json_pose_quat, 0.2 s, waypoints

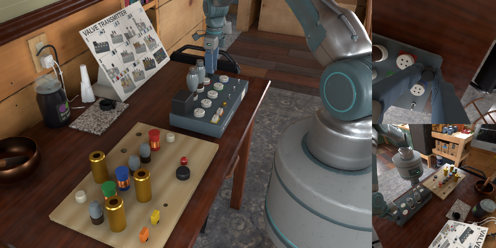R 614 -343 85, 1 0 -100, 26 -97 0, 25. Camera -32 693 696, 48 -64 -59, -80 -60 0
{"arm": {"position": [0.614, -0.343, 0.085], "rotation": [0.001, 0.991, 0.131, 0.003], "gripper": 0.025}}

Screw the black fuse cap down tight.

{"arm": {"position": [0.608, -0.343, 0.085], "rotation": [0.000, 0.995, -0.100, -0.004], "gripper": 0.000}}
